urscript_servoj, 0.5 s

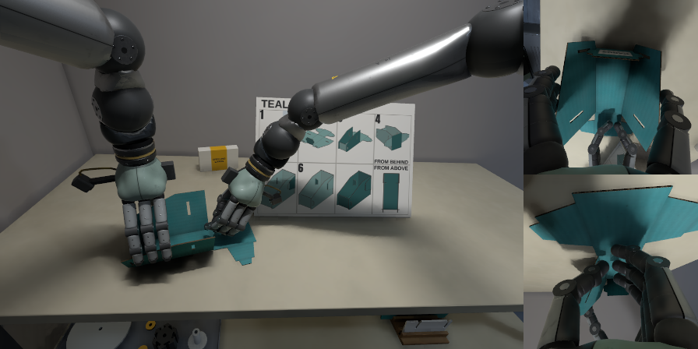R joints 90 14 -118 82 -28 16 -18, 558 95 32, -2 58 -82, -100 -4 -1, 3, tips 0 -11 145, 23 10 146, 0 10 147, -23 10 147. L joints 103 37 -117 98 -69 7 -28, 539 220 73, 0 -1 -100, 100 3 0, 126, tips 0 76 144, 23 -73 147, 0 -75 145, -23 -81 142. Torso joints 716. Base. Camera 149 141 409, 81 -28 -52, -30 -95 6
servoj([1.5735, 0.2525, -2.0645, 1.4355, -0.4937, 0.2839, -0.3118]) # right
rq_move(249) # right
set_thumb([0.000, -0.011, 0.145]) # right
set_index([0.023, 0.010, 0.146]) # right
set_middle([0.000, 0.010, 0.147]) # right
set_ring([-0.023, 0.010, 0.147]) # right
servoj([1.7896, 0.6446, -2.0505, 1.7158, -1.1972, 0.1234, -0.4887]) # left
rq_move(0) # left
set_thumb([0.000, 0.076, 0.144]) # left
set_index([0.023, -0.073, 0.147]) # left
set_middle([0.000, -0.075, 0.145]) # left
set_ring([-0.023, -0.081, 0.142]) # left
set_torso([0.716])
set_base([0.000, 0.000, 0.0000])

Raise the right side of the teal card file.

servoj([1.5562, 0.2495, -2.0717, 1.4256, -0.4846, 0.2788, -0.3214]) # right
set_index([0.023, 0.020, 0.151]) # right
set_middle([0.000, 0.009, 0.147]) # right
set_ring([-0.023, 0.009, 0.147]) # right
servoj([1.7886, 0.6429, -2.0509, 1.7104, -1.1973, 0.1261, -0.4914]) # left
rq_move(34) # left
set_thumb([0.000, 0.070, 0.147]) # left
set_index([0.023, -0.068, 0.148]) # left
set_middle([0.000, -0.068, 0.148]) # left
set_ring([-0.023, -0.075, 0.145]) # left
set_base([0.000, 0.000, -0.0003])
